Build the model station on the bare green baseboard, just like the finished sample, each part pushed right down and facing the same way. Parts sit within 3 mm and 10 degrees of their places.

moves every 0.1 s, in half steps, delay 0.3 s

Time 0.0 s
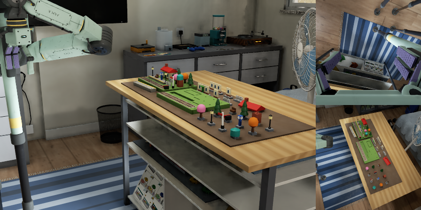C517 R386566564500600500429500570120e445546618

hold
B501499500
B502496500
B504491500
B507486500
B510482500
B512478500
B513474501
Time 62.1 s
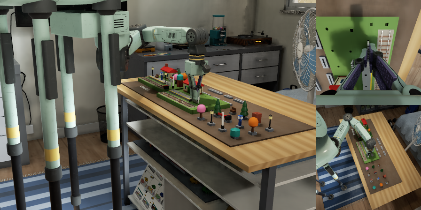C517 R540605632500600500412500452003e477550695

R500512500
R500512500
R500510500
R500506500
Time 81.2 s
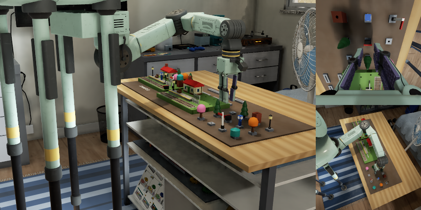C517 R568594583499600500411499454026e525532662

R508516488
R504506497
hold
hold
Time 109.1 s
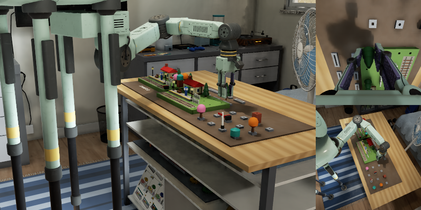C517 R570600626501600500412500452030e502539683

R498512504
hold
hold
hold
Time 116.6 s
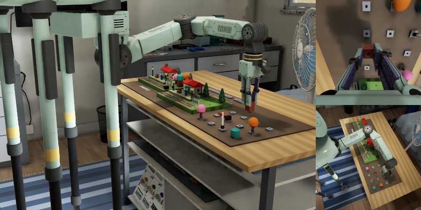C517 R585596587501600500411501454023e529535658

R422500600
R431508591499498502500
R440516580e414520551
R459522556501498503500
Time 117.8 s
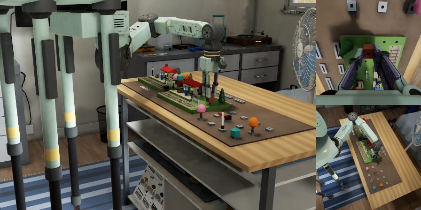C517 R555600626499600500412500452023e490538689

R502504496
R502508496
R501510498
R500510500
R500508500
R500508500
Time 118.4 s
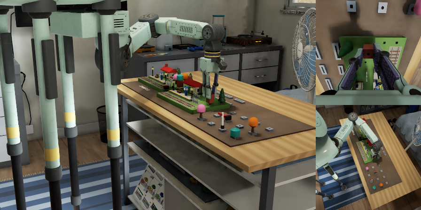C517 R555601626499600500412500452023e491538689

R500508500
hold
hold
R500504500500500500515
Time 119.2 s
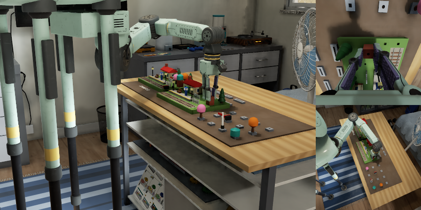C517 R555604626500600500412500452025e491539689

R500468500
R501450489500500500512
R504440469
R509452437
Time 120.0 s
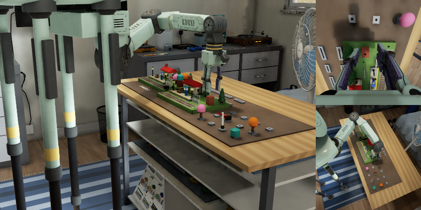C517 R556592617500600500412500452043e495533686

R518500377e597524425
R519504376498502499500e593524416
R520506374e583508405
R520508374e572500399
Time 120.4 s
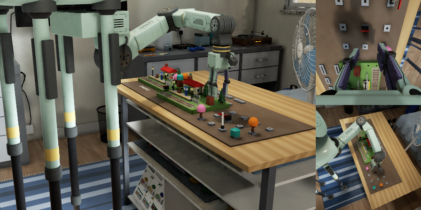C517 R559591591499600501412500452043e513529672

R521512368499502497500
R519524380
R518540395498502499500
R515546429
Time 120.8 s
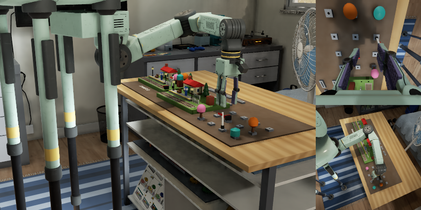C517 R563592565499600500412500453044e531532652

R507544468
R502532492
hold
hold
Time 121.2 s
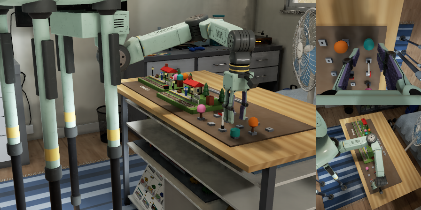C517 R567600546499600501411500454043e541535633

hold
hold
R500506500
R500512500
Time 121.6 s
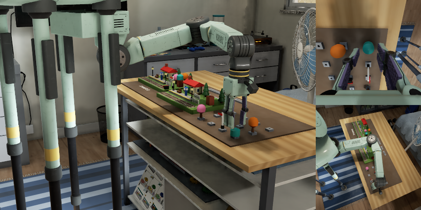C517 R567603545500600500411500454044e542537632

R500522500
R498528499
R499526497
R501518498
R500512500
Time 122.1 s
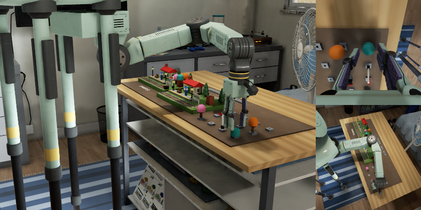C517 R567606545500600500411500454043e543539632

R500508500500500500478
hold
hold
hold
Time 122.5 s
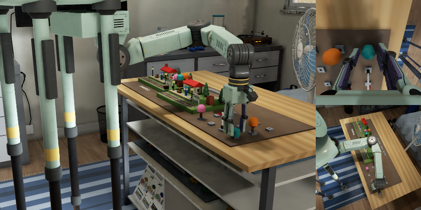C517 R566610545500600500411500454044e543540632

hold
hold
R500496500
R500478500
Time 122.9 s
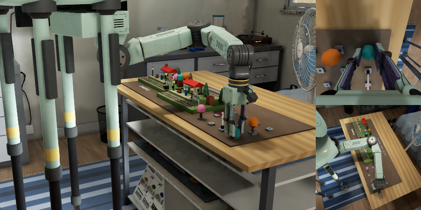C517 R567610545500600500411500454031e543541632

R499454502
R498428508
R497414521
R492426556
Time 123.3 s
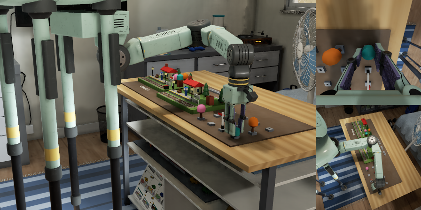C517 R567608545500600500411500454030e543540632

R487450594
R484474619
R482488627502498501500
R484498628502498501500
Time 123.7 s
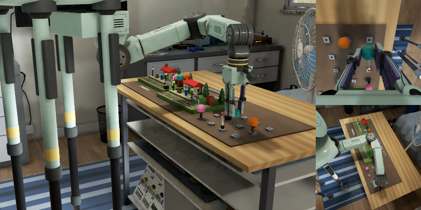C517 R566593550500600500411500454030e539532637

R484500628
R484502628501498503500
R483502630e416522588
R483504630e414526580
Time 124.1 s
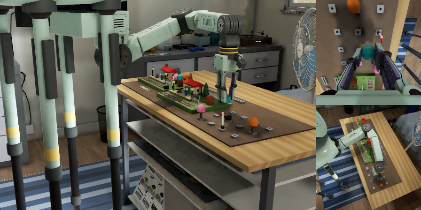C517 R562589576501600500411501454030e526531659

R484506628502498501500
R484512617
R485518602
R488524570
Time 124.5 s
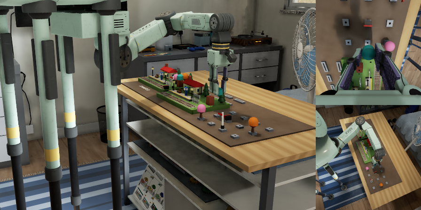C517 R559589603500600499412500453030e509535678

R492528543
R497522519
R499512506
hold
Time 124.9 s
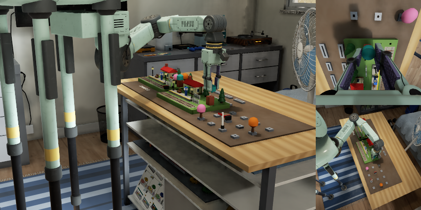C517 R556592623500600500412500452030e493540688

hold
R500500500
hold
hold
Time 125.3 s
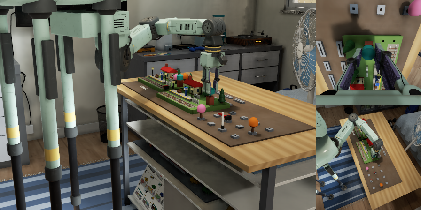C517 R555596626500600500412500452030e492541689

R498504499
R496508498
R496512498
R498512499
R500512500
R500510500
R500506500
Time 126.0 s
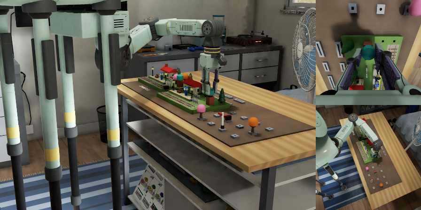C517 R555597626500600500412500452030e491542690

hold
hold
R500500500
hold
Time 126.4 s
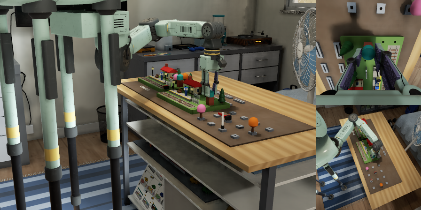C517 R555599626500600500412500452030e491542690

hold
hold
R500500500500500500514
R500500500500500500509
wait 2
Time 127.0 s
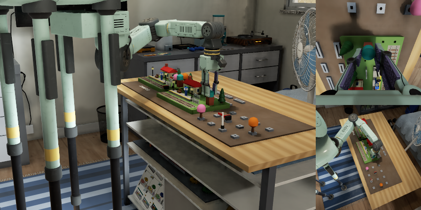C517 R555599626500600500412500452031e491542690

R500492500
R499472502
R503454495500494500500
R512448475500482500500
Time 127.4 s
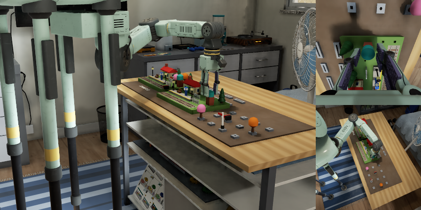C517 R555599626500600500412500452039e491542690

R522460446500466500506
R534482412500446500500
R541502384500432500500
R550512371500424500500e605472418
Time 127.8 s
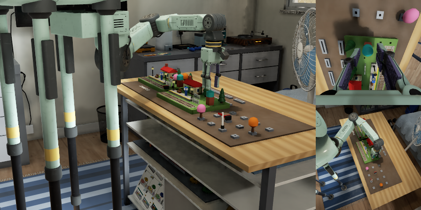C517 R556590622500600500417500444040e493538688

R551516374500424500500e605504418
R553518375498422499500e601510409
R550522375499424497500e585498404
R550520377501422498500
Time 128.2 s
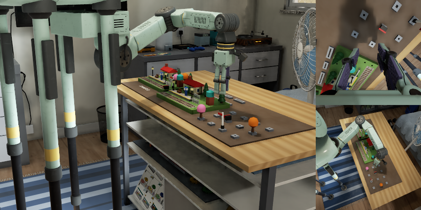C517 R565590599499600501453500412045e510530675

R547518383499426497500e568506398
R545516391499430497500e562528406
R538516405498440499500e548526417
R527510433498456499500e528510438
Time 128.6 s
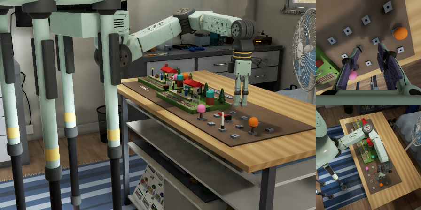C517 R576594573499600501506501400045e530530654

R516506459499474497500e514502462
R509502482499488497500e506500483
Re501500498
hold
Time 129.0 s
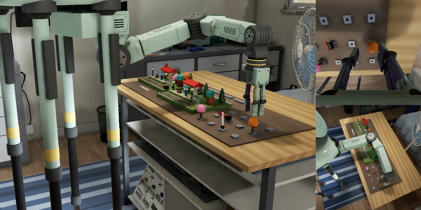C517 R582596555499600500543501410045e540533636

hold
R501510498500500500500
R501520498
R501530498
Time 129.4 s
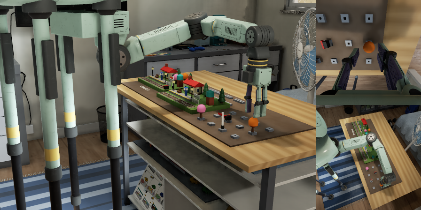C517 R583596554500600500546500411045e540533634

R500532500
R500526500
R499518502
R500512500
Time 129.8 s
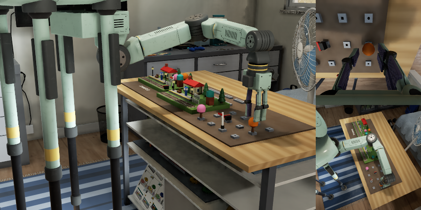C517 R583601554500600500546500411045e541535634

R500508500500500500478
hold
hold
hold
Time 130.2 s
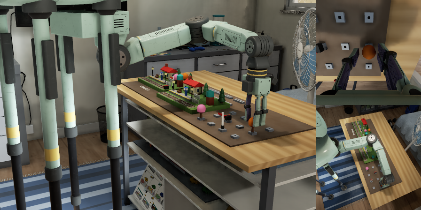C517 R583604554500600500546500411045e541537634

hold
hold
R500496500
R500480500
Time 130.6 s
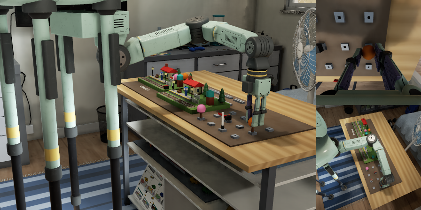C517 R583605554500600500546500411032e542537634

R500460504
R495448529
R488448561
R481456589500498500500
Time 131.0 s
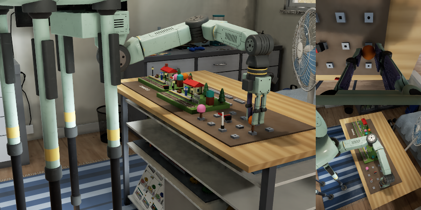C517 R583601554500600500546500411031e541535634

R474464607
R468474614
R467480620e435496595
R469480621
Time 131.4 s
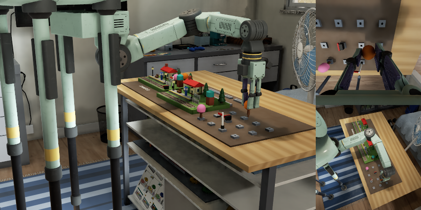C517 R580592568501600500546499411031e536531644

R470478619501498503500
R471478622
R470478619
R471480617
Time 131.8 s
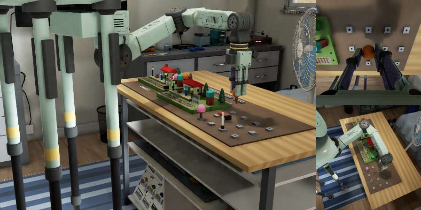C517 R574587592501600500546499411031e522529663

R471482622502498501500
R473490623
R473498618e422522546
R476514602
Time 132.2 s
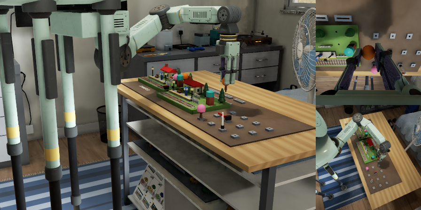C517 R568583617500600500547500412031e504528678

R481532589
R489556550
R496572518
R502566501
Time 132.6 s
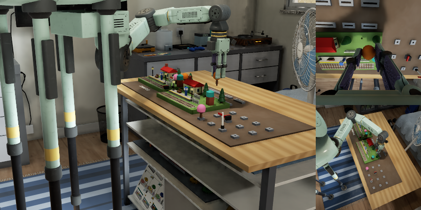C517 R562584641500600500548500412031e488532688

R503548499
R501526498
R498512499
R500504500
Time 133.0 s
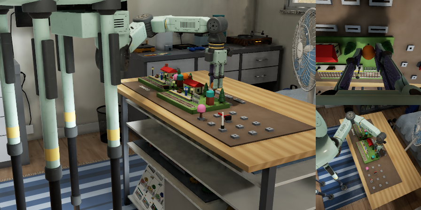C517 R562596645500600500548500412031e484538691

R500502500
hold
hold
R500500500
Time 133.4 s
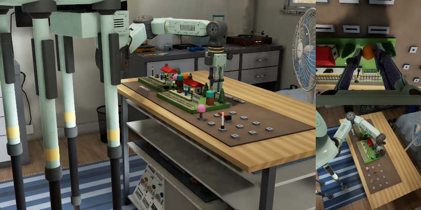C517 R562599645500600500548500412031e484540692

R499504502
R499510502
R499512502
R499510502
R499510502
R500512500
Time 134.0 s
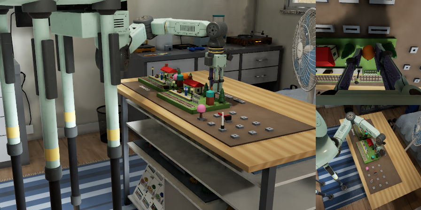C517 R561600645500600500548500412031e484541692

hold
hold
R500500500
hold
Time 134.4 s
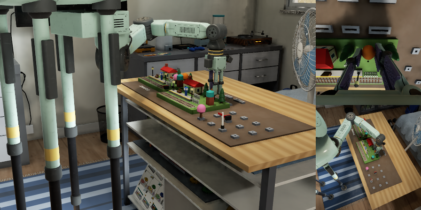C517 R561602645500600500548500412031e484542692

hold
hold
R500500500500500500514
R500500500500500500509
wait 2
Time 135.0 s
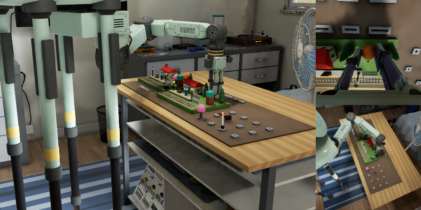C517 R561602645500600500548500412031e484542692

hold
R500482500
R499462497
R497444492
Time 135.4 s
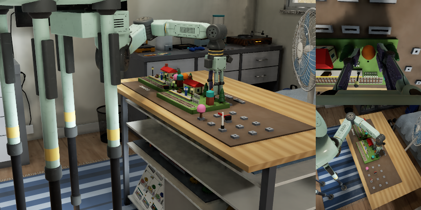C517 R561602645500600500548500412041e484542692

R494436481499500502504
R485450450
R472478412500500500500
R463504390
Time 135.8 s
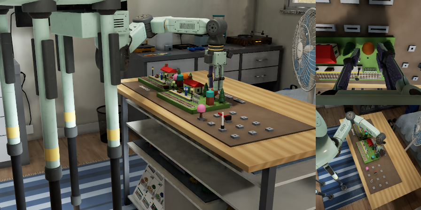C517 R561594644500600500548500412041e484536691

R457516379500502500500
R456518380e552490476
R457520380497502501500
R459520388497502501500
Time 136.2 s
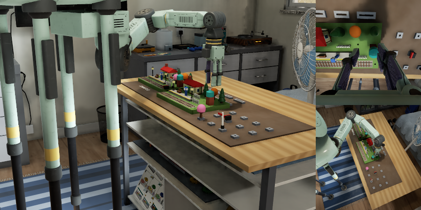C517 R556590629500600501548500412045e488532688

R462522401
R473518424e555510469
R483512445497502501500e550534480
R491506469e533536492
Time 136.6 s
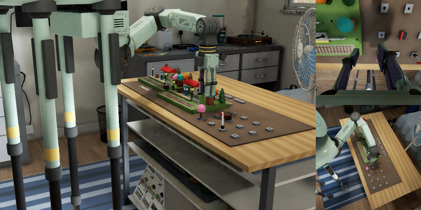C517 R547594605500600501546500411045e500529682

hold
hold
hold
hold
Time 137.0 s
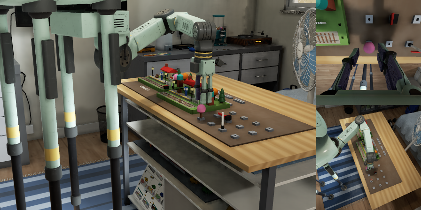C517 R543596592500600500546500411045e510533677

hold
R501502498
hold
hold
hold
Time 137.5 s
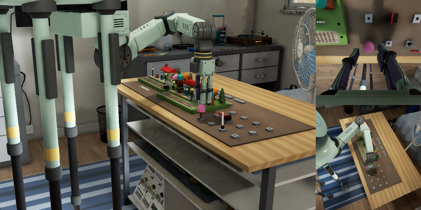C517 R542596592500600500546500411045e510533677

R500510500
R500520500
R500528500
R499530502
R501526503
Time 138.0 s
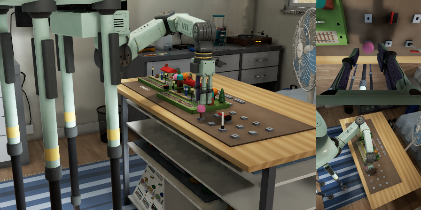C517 R543597592500600500546500411045e510534677

R502520501
R500512500501500498500
R498508499501500498478
R498504499
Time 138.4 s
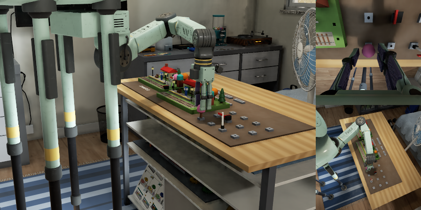C517 R543603592499600500546500411045e511536677

R500502500
hold
hold
hold
